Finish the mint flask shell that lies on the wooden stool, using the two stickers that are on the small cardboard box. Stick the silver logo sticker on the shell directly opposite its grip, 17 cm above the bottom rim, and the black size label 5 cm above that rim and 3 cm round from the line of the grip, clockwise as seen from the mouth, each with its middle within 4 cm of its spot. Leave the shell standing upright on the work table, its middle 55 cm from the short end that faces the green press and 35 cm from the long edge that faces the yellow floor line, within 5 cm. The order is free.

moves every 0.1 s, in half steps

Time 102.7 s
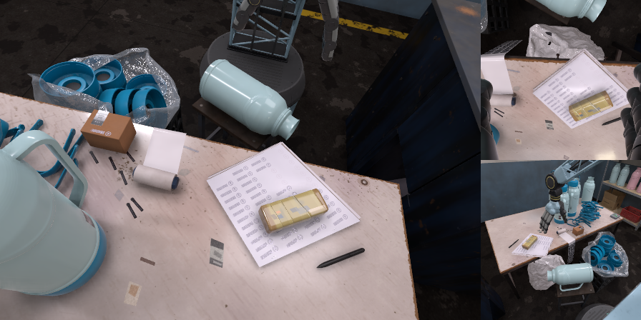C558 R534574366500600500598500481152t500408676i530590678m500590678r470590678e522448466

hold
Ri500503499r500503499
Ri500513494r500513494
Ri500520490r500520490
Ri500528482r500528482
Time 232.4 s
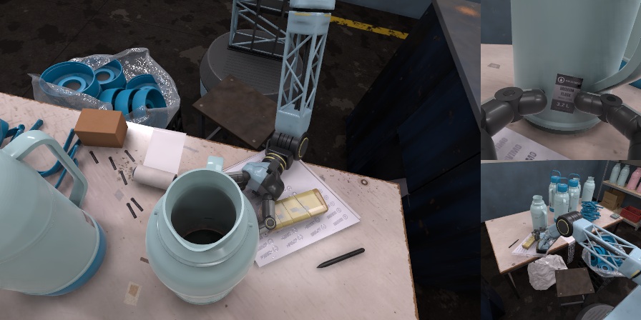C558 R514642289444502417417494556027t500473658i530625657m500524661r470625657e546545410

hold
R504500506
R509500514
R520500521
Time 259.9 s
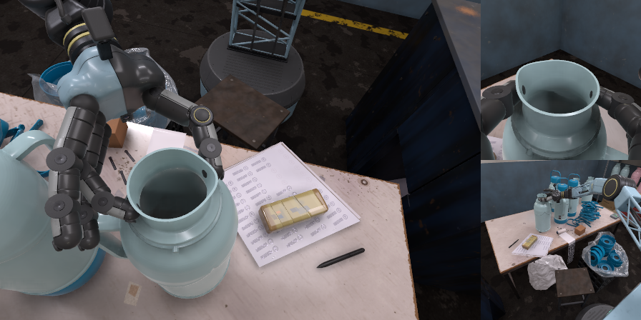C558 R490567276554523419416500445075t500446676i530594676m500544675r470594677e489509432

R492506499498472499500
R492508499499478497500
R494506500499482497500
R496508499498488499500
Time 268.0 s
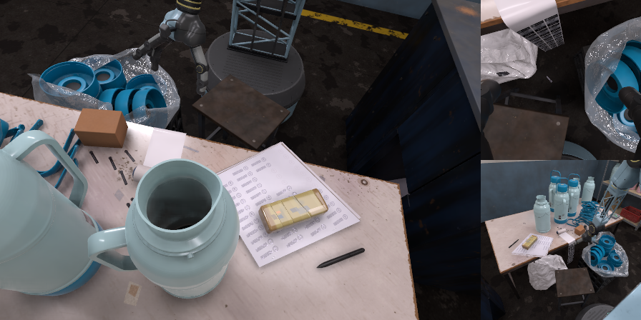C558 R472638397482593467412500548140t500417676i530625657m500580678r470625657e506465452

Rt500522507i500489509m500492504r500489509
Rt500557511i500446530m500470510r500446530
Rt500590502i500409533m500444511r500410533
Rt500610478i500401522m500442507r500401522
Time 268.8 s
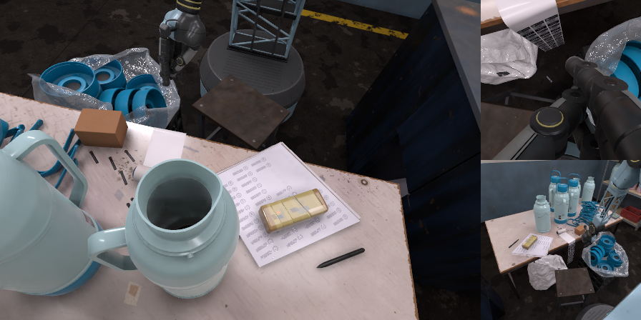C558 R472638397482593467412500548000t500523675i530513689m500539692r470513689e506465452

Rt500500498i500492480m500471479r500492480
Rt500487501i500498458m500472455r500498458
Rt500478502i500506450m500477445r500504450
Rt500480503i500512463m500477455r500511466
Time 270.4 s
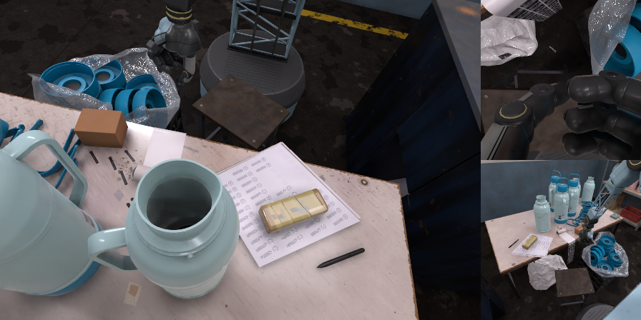C558 R474639396494600492422501562000t500500676i530515633m500514632r470515632e500469452

R505504498507534494500
R503504497504534495500
R503502497504532495500
R503502499504530495500
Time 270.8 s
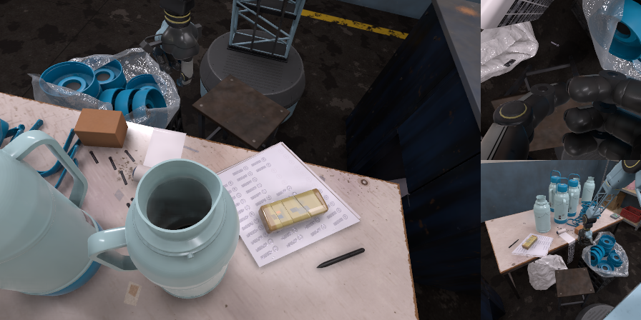C558 R475640395498600497441501581000t500500676i530515633m500514632r470515632e502470449

R503502497504524495500
R503502499503520497500
R500500500503516497500
R502500501503512499500
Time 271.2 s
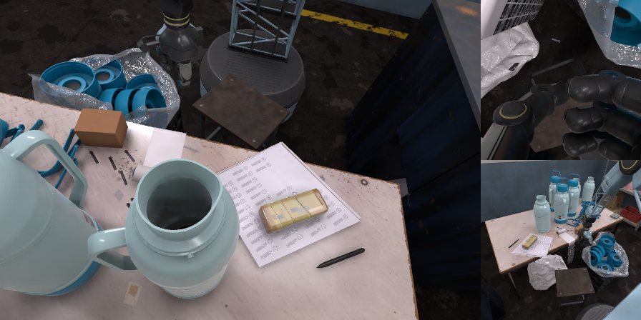C558 R476640395500600500453500588000t500500676i530515633m500514632r470515632e504472447

hold
hold
hold
R501500498
R508500490500508500500
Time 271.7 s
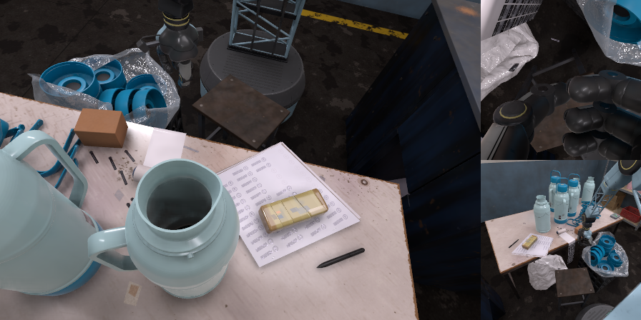C558 R476640395500600500455500589000t500500676i530515633m500514632r470515632e504472447

R514500482500514500500
R512500485500510500500
hold
hold
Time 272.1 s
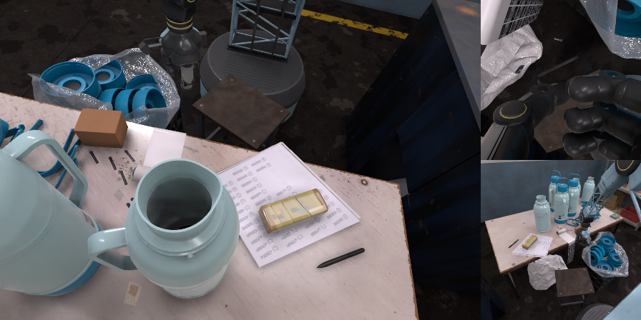C558 R478640392500600500460500592000t500500676i530515633m500514632r470515632e507472445

hold
hold
R500502500
R500508500e494508504
R500516500e493518506
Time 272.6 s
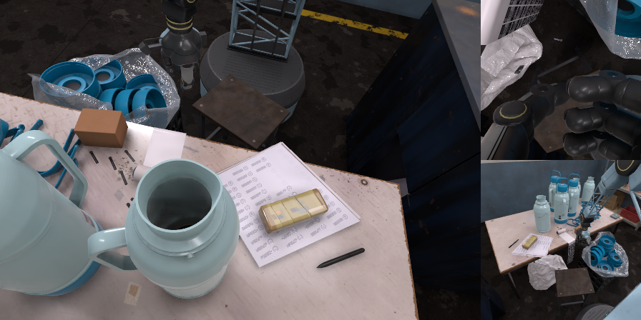C558 R478640392500600500460500592000t500500676i530515633m500514632r470515632e506473445

R499526502e497526503
R500534500e500534500
R500544500e501542498
R500550500e499548497
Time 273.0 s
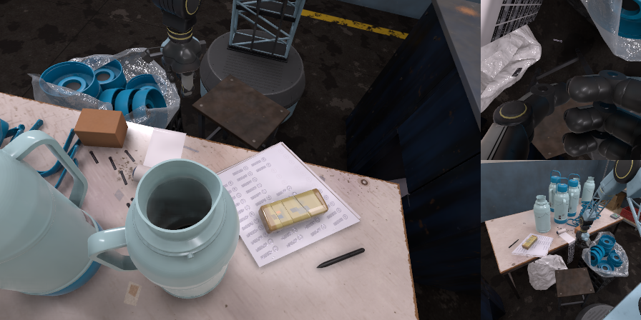C558 R478648393500600500460500592000t500500676i530515633m500514632r470515632e506480445

R502550501e499548497
R500548500e499546497
R500544500e500544500
R501542498e500542500
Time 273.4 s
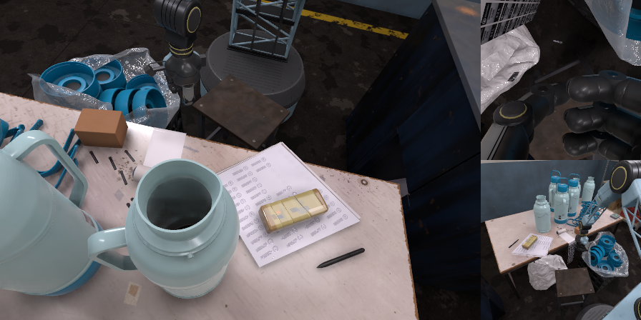C558 R478659393500600500460500592000t500500676i530515633m500514632r470515632e505490445

R500542500e500542500
R500540500e500540500
R500538500e501538503
R500540500e502540501
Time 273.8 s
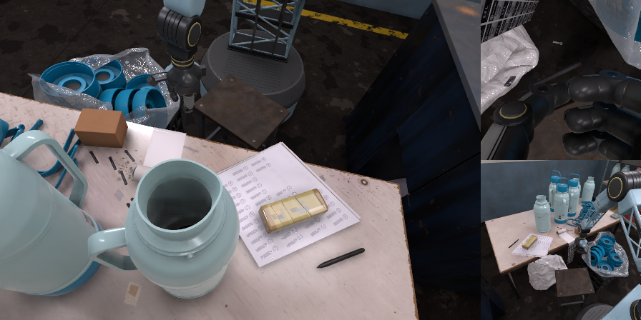C558 R478667392500600500460500592000t500500676i530515633m500514632r470515632e505499445

R500542500e500542500
R500544500e500542500
R500542500e499542502
R500542500e500542500
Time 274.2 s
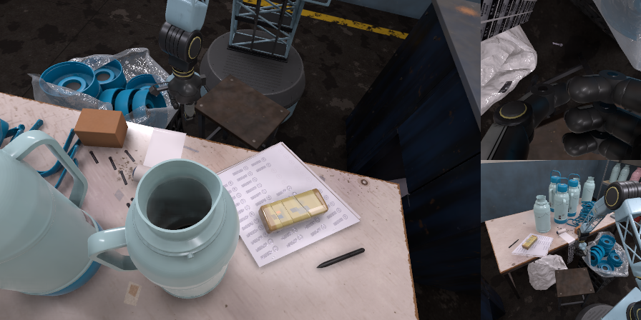C558 R478676392500600500460500592000t500500676i530515633m500514632r470515632e505508445

R500540500e500540500
R500540500e500540500
R500542500e500542500
R500542500e500542500
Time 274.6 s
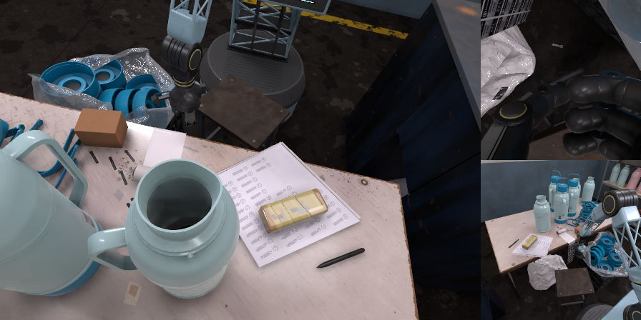C558 R478685392500600500460500592000t500500676i530515633m500514632r470515632e505517445

R500538500e501540503
R500540500e501542503
R500546500e500546500
R500548500e500546500
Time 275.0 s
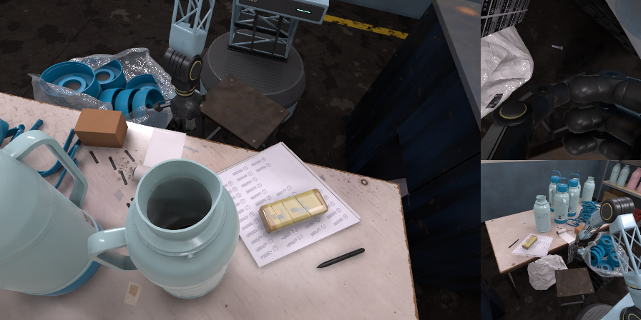C558 R478693392500600500460500592000t500500676i530515633m500514632r470515632e505526445

R500546500e500544500
R500542500e500542500
R500540500e500540500
R500536500e501536503
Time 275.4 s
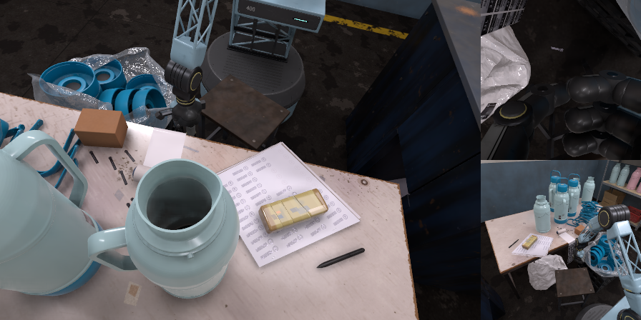C558 R478702392500600500460500592000t500500676i530515633m500514632r470515632e505535445

R500528500e504532506
R502518501e504522506
Re501510503
R500502500
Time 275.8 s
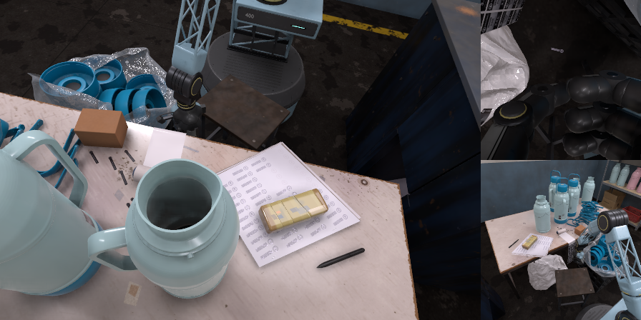C558 R478707392500600500460500592000t500500676i530515633m500514632r470515632e506540446

hold
hold
hold
hold
R500506500
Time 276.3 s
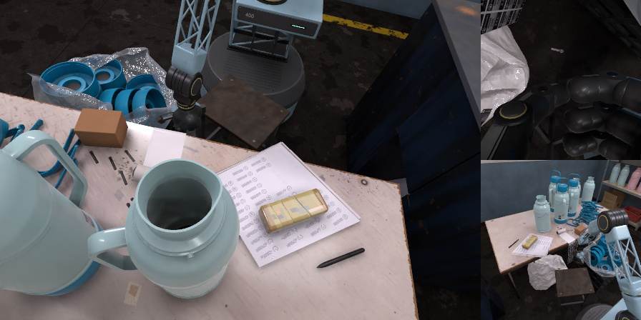C558 R478708392500600500460500592000t500500676i530515633m500514632r470515632e506540446

R500518500e500518500
R500534500e500534500
R500546500e500544500
R500552500e498550495
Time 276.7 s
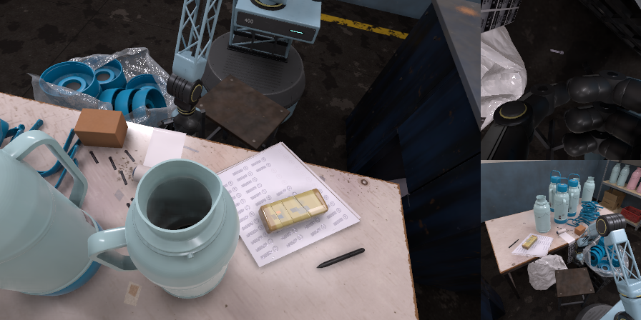C558 R478715392500600500460500592000t500500676i530515633m500514632r470515632e506546445

R500550500e499548497
R500546500e500544500
R500542500e502542501
R500544500e500544500
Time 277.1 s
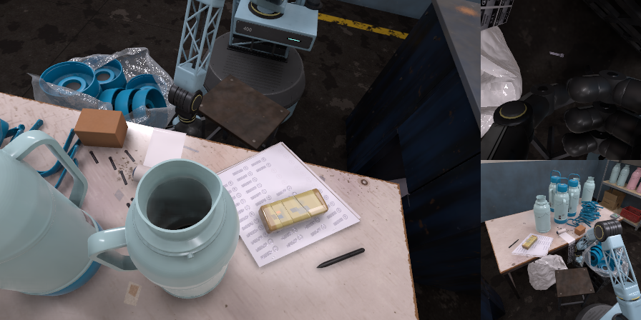C558 R478725392500600500460500592000t500500676i530515633m500514632r470515632e506556445

R500546500e500544500
R500544500e500544500
R500542500e502542501
R500542500e499542502
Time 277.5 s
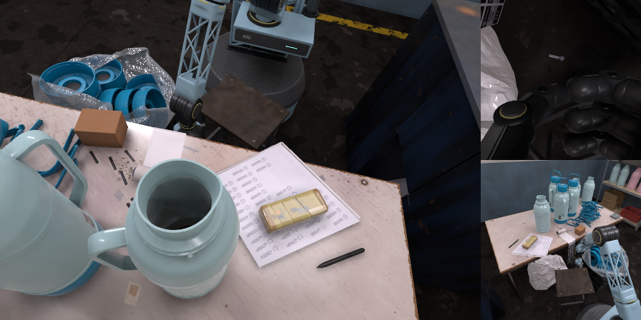C558 R478735392500600500460500592000t500500676i530515633m500514632r470515632e506565445

R500540500e501540503
R500528500e504532506
R500512500
hold
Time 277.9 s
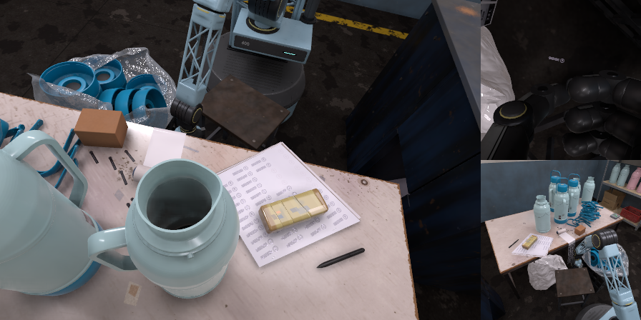C558 R478739392500600500460500592000t500500676i530515633m500514632r470515632e506572446

hold
hold
hold
hold
R502518505499504497500
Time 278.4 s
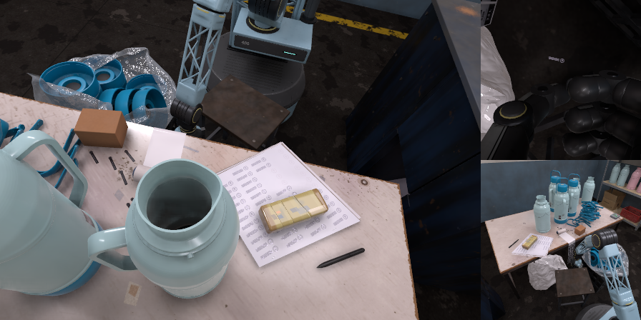C558 R478739392500600500460500592000t500500676i530515633m500514632r470515632e506572446

R503536508500506496500
R504552512502508494500
R504556512501508492500
R504562512501504492500
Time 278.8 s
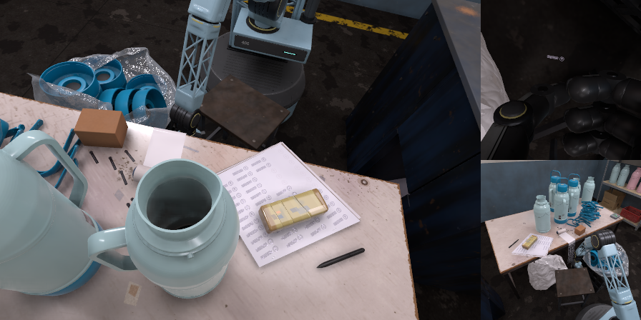C558 R479749394504600501465501594000t500500676i530515633m500514632r470515632e501578443

R504560510499498491500
R508558507499488491500
R505556509497482490500
R510556506497480490500
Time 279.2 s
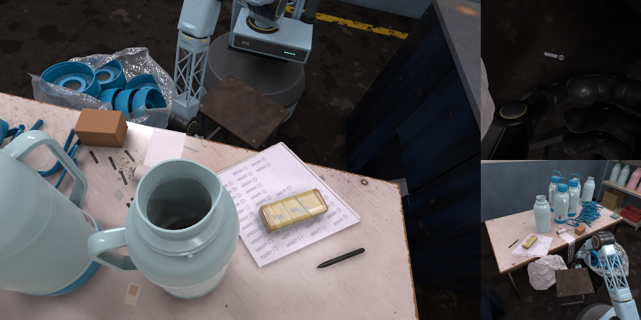C558 R480762396511599501459503591000t500500676i530515633m500514632r470515632e492588441

R509554506498480488500
R514554501500480489500e449556503
R514556501501480487500e452560502
R518556498499482487500
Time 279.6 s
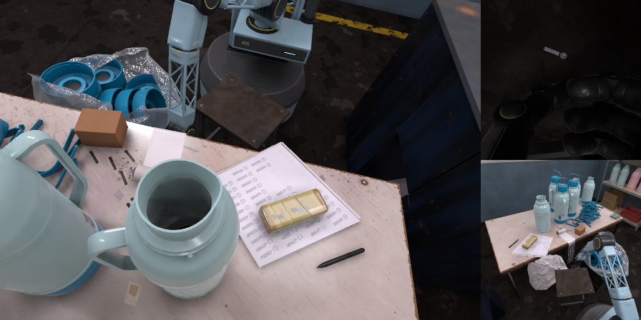C558 R483772397517598503448506585000t500500676i530515633m500514632r470515632e482600441

R518556498499482487500e471562493
R519556497501486486500e482566484
R521558495504488484500e482572484
R519554495506492485500e480570490
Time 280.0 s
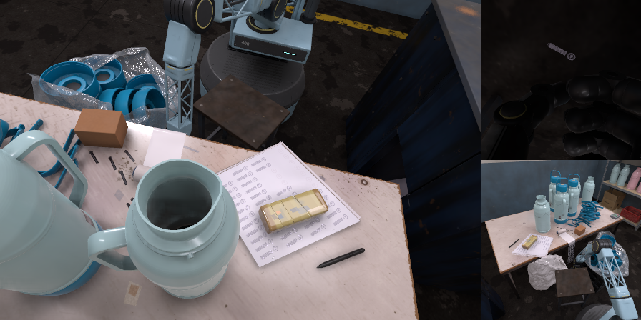C558 R487785396528596508438512578000t500500676i530515633m500514632r470515632e478614438

R519548495505496487500
R515536495504498491500
R510526497503498493500e499536491
R505514498
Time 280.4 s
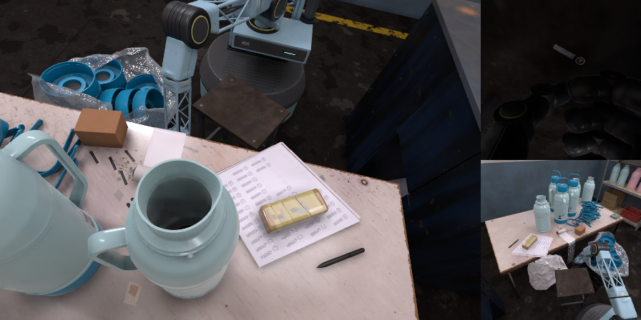C558 R491793396535593512437514577000t500500676i530515633m500514632r470515632e476625437

R503506499
hold
hold
hold
R503512499501500503500
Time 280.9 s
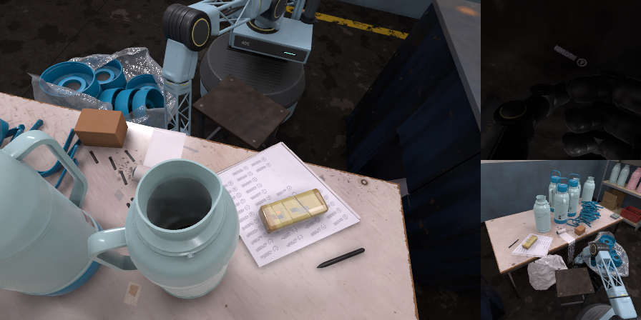C558 R491794395535593512437514576000t500500676i530515633m500514632r470515632e476626436

R504526500503502503500
R507534498502504505500
R505532498500504504500
R507528498500502504500
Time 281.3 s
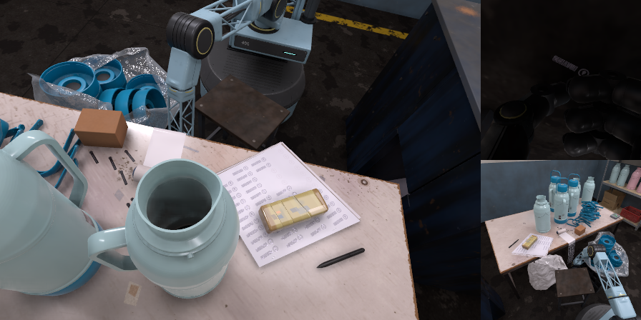C558 R492801395533593513438511578000t500500676i530515633m500514632r470515632e479630433

R504522501
R501514498
R498512499
R500512500
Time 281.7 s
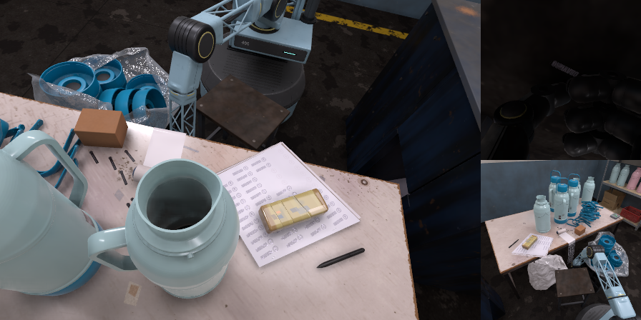C558 R493803395532594513438511578000t500501675i530515633m500514632r470515632e480633432

R497514501
R497514501t500498501
hold
Rt500497502
Rt500497503
hold
Rt500496503
R495508502t500496504
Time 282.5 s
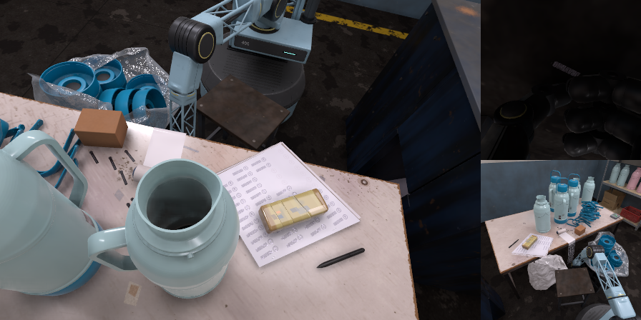C558 R493803395533594513439510578000t500502675i530515633m500514632r470515632e480633432

R493506502t500495504
R491504501
R488506497
R485506494t500496502
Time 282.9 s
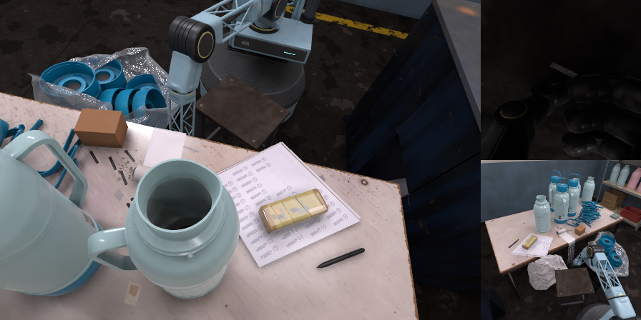C558 R492803395533594513439510578000t500500677i530515633m500514632r470515632e479633432

R483506495499500504500
R483506495498502506500
R481506494498504506500
R480508492499504508500t500498501
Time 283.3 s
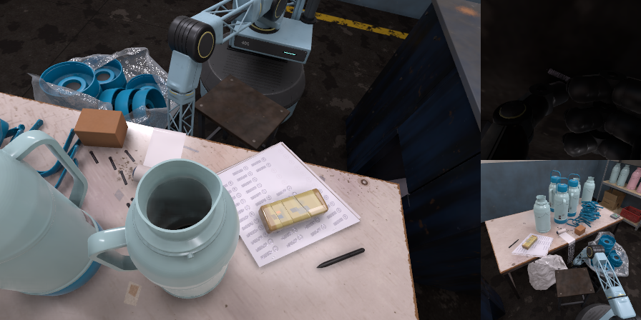C558 R488803394530595512440509579000t500498677i530515633m500514632r470515632e480632432

R478508491498504510500t500499501
R480508492498506510500
R477506493496506509500t500499501
R481506494497502507500
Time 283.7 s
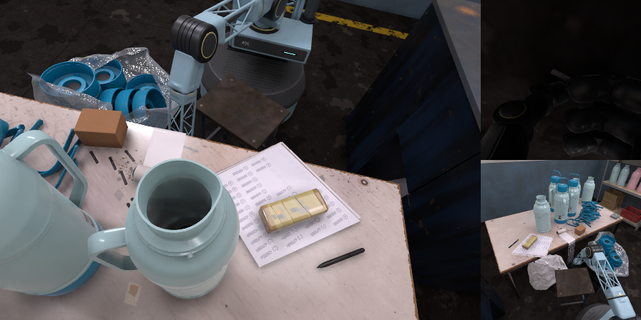C558 R485803392525596509442507581000t500499677i530515633m500514632r470515632e482631431

R484506496500500506500t500500501
Rt500501500
hold
hold
hold
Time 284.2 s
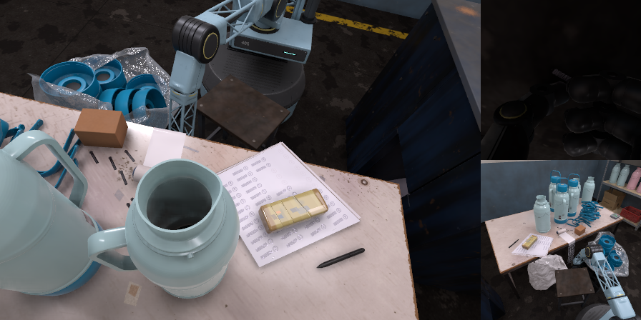C558 R484803391524597510442506581000t500499677i530515633m500514632r470515632e483631430

R502502501t500501499
R507498503
R508496512500502500500
R506498517500504500500
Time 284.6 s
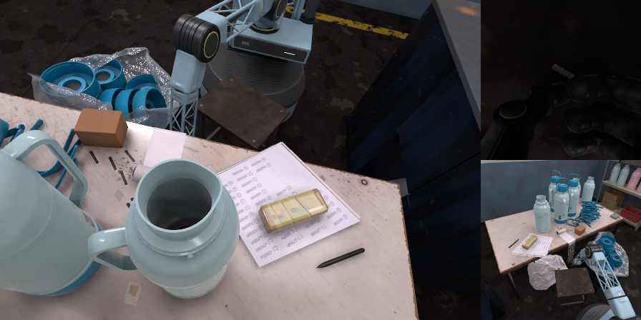C558 R485802393524597510443506582000t500500676i530515633m500514632r470515632e483630430

R502502516501504503500
R499506508501504503500
R494504500501504503500
R485504494500506504500
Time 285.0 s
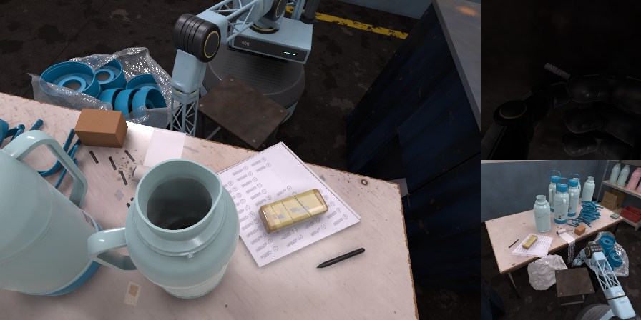C558 R484803394522597509445504583000t500500676i530515633m500514632r470515632e484629430

R483502489500504506500
R483500489497504507500
R483500489497504507500t500499501
R485500490499504508500
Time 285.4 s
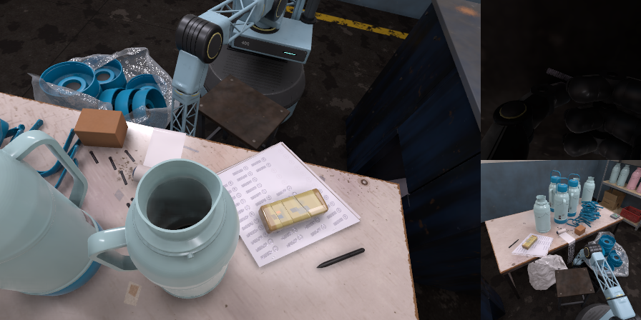C558 R481803392517598507448503585000t500500676i530515633m500514632r470515632e486629429

R488502491500502506500
R492502493499502504500
hold
R498502499499500502500
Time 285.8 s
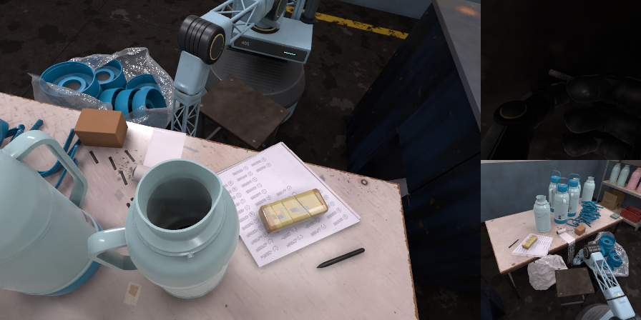C558 R479803391515599507449502586000t500501676i530515633m500514632r470515632e488629428

hold
hold
R494502498500502500500
R491502496501504503500t500498501
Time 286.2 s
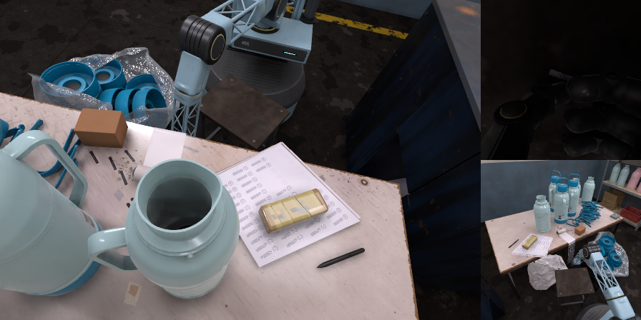C558 R479803390515599507449502586000t500501676i530515633m500514632r470515632e488629428

R487502495500504504500
R485502494500504506500e501504498
R485502494499504504500e497502501
R489500496499504504500e503502497
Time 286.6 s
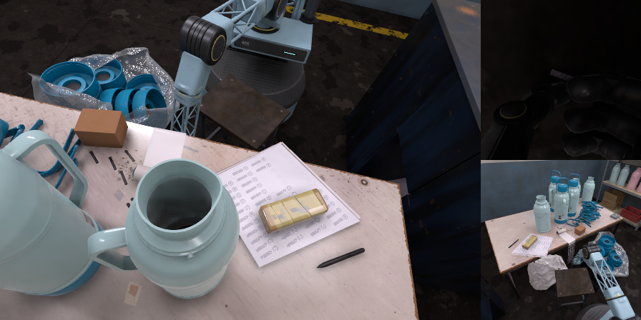C558 R476803389512599506452500588000t500500676i530515633m500514632r470515632e489629427

R496496499499504504500
R504488501499506504500
R507478503498516506500
R504474501496524509500t500501500
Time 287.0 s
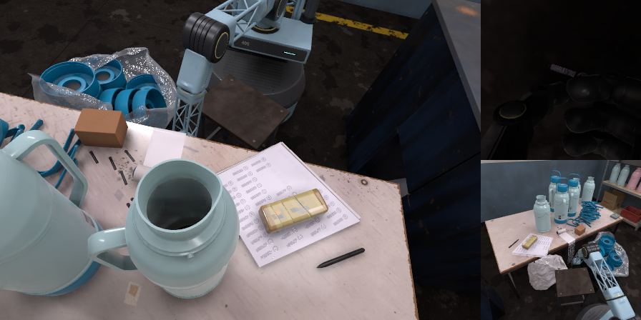C558 R477800389509600504460500592000t500499676i530515633m500514632r470515632e491626426

R490476503496530509500
R479482505496530509500
R481490503498520506500
hold
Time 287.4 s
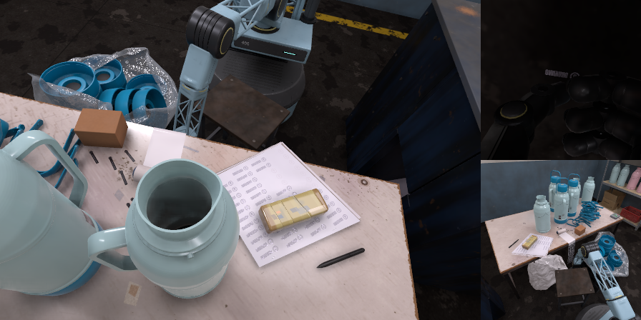C558 R473797390504600501476500597000t500500676i530515633m500514632r470515632e494621426

R498500499
hold
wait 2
Rt500495502i500502505m500501505r500502506
Rt500473508i500520529m500512526r500520529
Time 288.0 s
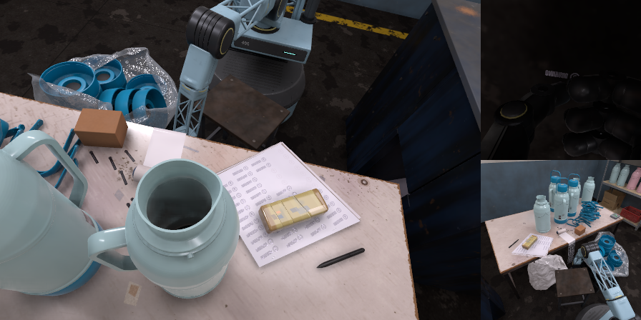C558 R473797390504600501476500597000t500500676i530515633m500514632r470515632e494621426

Rt500440509i500563542m500540545r500563542
Rt500426502i500593526m500561540r500593526
Rt500436495i500588498m500564520r500588498
Rt500458492i500551485m500541503r500554483
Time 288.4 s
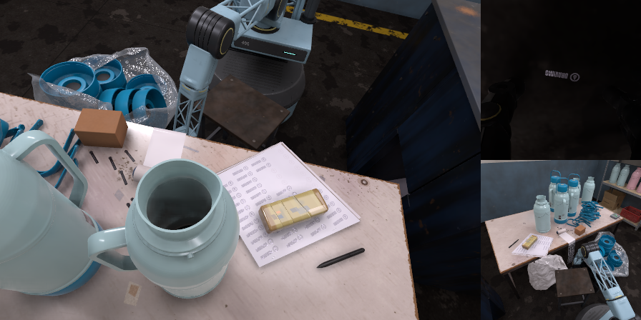C558 R473797390504600501476500597093t500444686i530587676m500561679r470587675e494621426

Rt500473491i500520488m500519498r500523486
Ri500508494m500506499r500509493
Rt500490496i500506495
Rt500499498m500496500
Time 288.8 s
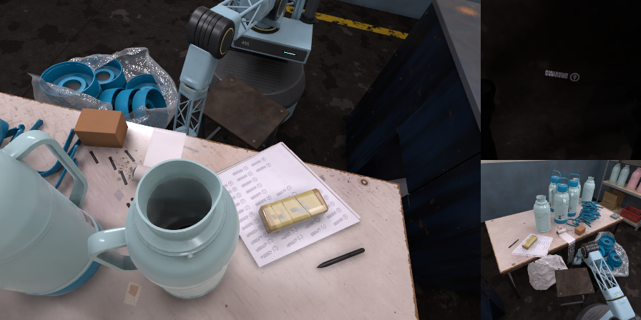C558 R473797390504600501476500597152t500409677i530622659m500591678r470624657e494621426

Rt500505499m500492500
Rt500510500m500489500
Rt500510500m500490500
Rt500510500m500490500
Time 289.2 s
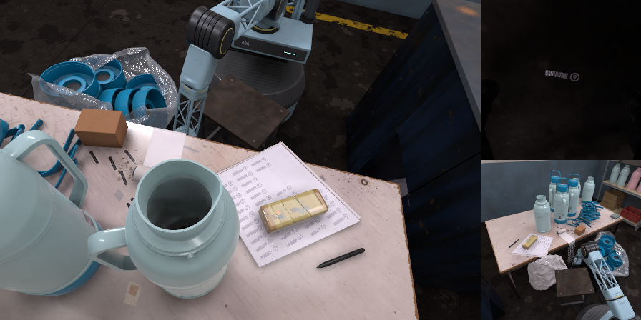C558 R473797390504600501476500597139t500417676i530624657m500579679r470624657e494621426

Rt500508500m500490500
Rt500507499m500490499
Rt500506499m500490499
Rt500506500m500489500
